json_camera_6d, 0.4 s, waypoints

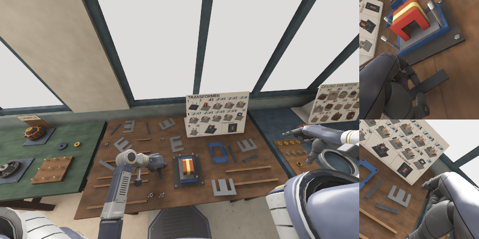R 454 105 465, 0 65 76, -19 -75 64, 72, tips 15 -12 123, 15 105 124, 6 43 74, -10 40 66, -21 39 60. L -118 288 694, 0 65 76, -95 25 -21, 7, tips 18 -31 107, 18 -61 108, 7 -45 63, -10 -42 56, -22 -42 51. Base. Camera 1540, 0 -65 -76
{"right": {"position": [0.454, 0.105, 0.465], "rotation": [-0.983, 0.140, -0.121, -0.185, -0.747, 0.638], "gripper": 0.072, "thumb": [0.015, -0.012, 0.123], "index": [0.015, 0.105, 0.124], "middle": [0.006, 0.043, 0.074], "ring": [-0.010, 0.040, 0.066], "little": [-0.021, 0.039, 0.060]}, "left": {"position": [-0.118, 0.288, 0.694], "rotation": [0.325, 0.719, -0.614, -0.946, 0.248, -0.209], "gripper": 0.007, "thumb": [0.018, -0.031, 0.107], "index": [0.018, -0.061, 0.108], "middle": [0.007, -0.045, 0.063], "ring": [-0.010, -0.042, 0.056], "little": [-0.022, -0.042, 0.051]}, "base": [0.000, 0.000, 0.000]}

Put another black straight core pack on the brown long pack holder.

{"right": {"position": [0.454, 0.105, 0.465], "rotation": [-0.983, 0.140, -0.121, -0.185, -0.747, 0.638], "gripper": 0.071, "thumb": [0.015, -0.012, 0.123], "index": [0.015, 0.105, 0.124], "middle": [0.006, 0.043, 0.075], "ring": [-0.010, 0.040, 0.066], "little": [-0.021, 0.039, 0.060]}, "left": {"position": [-0.166, 0.303, 0.671], "rotation": [0.233, 0.740, -0.631, -0.972, 0.178, -0.150], "gripper": 0.000, "thumb": [0.017, -0.036, 0.104], "index": [0.019, -0.054, 0.105], "middle": [0.007, -0.044, 0.063], "ring": [-0.011, -0.042, 0.056], "little": [-0.022, -0.042, 0.051]}, "base": [0.000, 0.000, 0.000]}
